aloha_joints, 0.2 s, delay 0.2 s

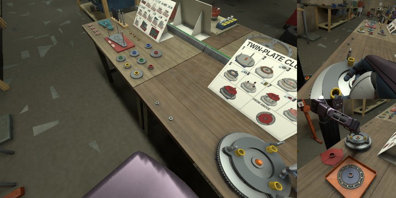R joints 94 50 -118 73 147 -81 -69, 430 -225 987, -52 5 -85, 9 100 0, 19, tips 13 17 104, 13 61 106, 6 36 62, -9 34 55, -18 33 50. Torso joints 723. Base. Head 50 55. Camera 97 53 1434, 37 44 -82, 77 -64 0
[1.632, 0.880, -2.066, 1.275, 2.570, -1.408, -1.200, 0.24, 0.013, 0.017, 0.104, 0.013, 0.061, 0.106, 0.006, 0.036, 0.062, -0.009, 0.034, 0.055, -0.018, 0.033, 0.050, 0.723, 0.000, 0.000, 0.000, 0.872, 0.958]

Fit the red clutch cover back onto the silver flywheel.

[1.662, 0.891, -2.087, 1.261, 2.588, -1.429, -1.202, 0.24, 0.012, 0.017, 0.104, 0.013, 0.061, 0.106, 0.006, 0.036, 0.062, -0.009, 0.034, 0.055, -0.018, 0.033, 0.050, 0.723, 0.000, 0.000, 0.000, 0.872, 0.958]
